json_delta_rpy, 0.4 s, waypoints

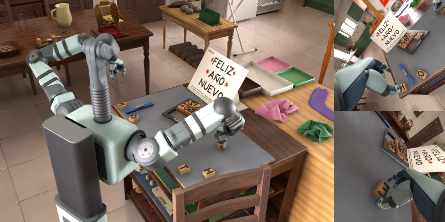R 557 -236 41, 0 0 -100, 61 79 0, 36, tips 12 6 104, 12 73 106, 6 37 62, -8 34 55. L 433 298 277, 0 0 -100, -97 26 0, 28, tips 13 -11 104, 13 -67 105, 5 -36 62, -8 -34 55. Base. Camera -661 -837 1108, 66 50 -55, 61 -79 0

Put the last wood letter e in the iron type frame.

{"right": {"position": {"x": -0.3, "y": 0.4, "z": -7.8}, "rotation": {"roll": 0.4, "pitch": 0.2, "yaw": -0.5}, "grip": 0.43, "thumb": {"thumb_x": 0.0, "thumb_y": 2.0, "thumb_z": 0.0}, "index": {"index_x": 0.0, "index_y": -0.7, "index_z": 0.0}, "middle": {"middle_x": 0.0, "middle_y": 0.0, "middle_z": 0.1}, "ring": {"ring_x": -0.3, "ring_y": -0.2, "ring_z": 0.2}}, "left": {"position": {"x": -0.3, "y": 0.1, "z": 0.1}, "rotation": {"roll": 0.0, "pitch": -0.1, "yaw": 0.7}, "thumb": {"thumb_x": 0.2, "thumb_y": -0.2, "thumb_z": 0.0}, "index": {"index_x": -0.5, "index_y": 0.2, "index_z": 0.0}, "middle": {"middle_x": 0.0, "middle_y": -0.1, "middle_z": -0.4}, "ring": {"ring_x": 0.0, "ring_y": -0.1, "ring_z": -0.5}}, "base": {"forward": 0.0, "left": -0.2, "turn_left": 0.1}}
